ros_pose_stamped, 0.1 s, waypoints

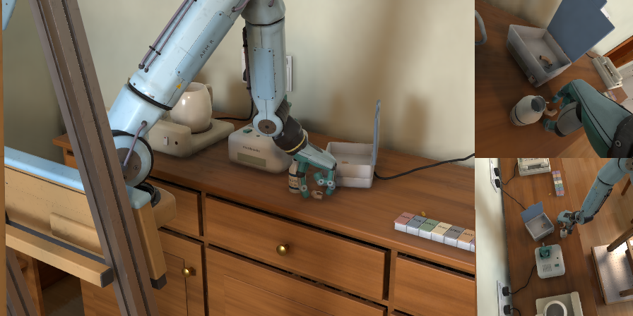R 680 -233 867, 0 0 -100, 74 -67 0, 25, tips 15 19 124, 15 75 125, 6 44 75, -10 40 66, -22 39 59. Camera -697 -1053 1641, 73 56 -39, 60 -80 -3
pose: {position: {x: 0.6799, y: -0.2333, z: 0.8674}, orientation: {x: 0.914, y: 0.406, z: -0.001, w: 0.001}}
gripper: {position: 0.0250}
thumb: {thumb_x: 0.0149, thumb_y: 0.0194, thumb_z: 0.1240}
index: {index_x: 0.0151, index_y: 0.0749, index_z: 0.1254}
middle: {middle_x: 0.0063, middle_y: 0.0438, middle_z: 0.0746}
ring: {ring_x: -0.0097, ring_y: 0.0404, ring_z: 0.0659}
little: {little_x: -0.0216, little_y: 0.0395, little_z: 0.0593}

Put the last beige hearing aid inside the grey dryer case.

pose: {position: {x: 0.6793, y: -0.2329, z: 0.8648}, orientation: {x: 0.914, y: 0.406, z: -0.001, w: 0.001}}
gripper: {position: 0.0120}
thumb: {thumb_x: 0.0149, thumb_y: 0.0294, thumb_z: 0.1240}
index: {index_x: 0.0150, index_y: 0.0649, index_z: 0.1254}
middle: {middle_x: 0.0063, middle_y: 0.0439, middle_z: 0.0746}
ring: {ring_x: -0.0097, ring_y: 0.0404, ring_z: 0.0654}
little: {little_x: -0.0214, little_y: 0.0395, little_z: 0.0594}
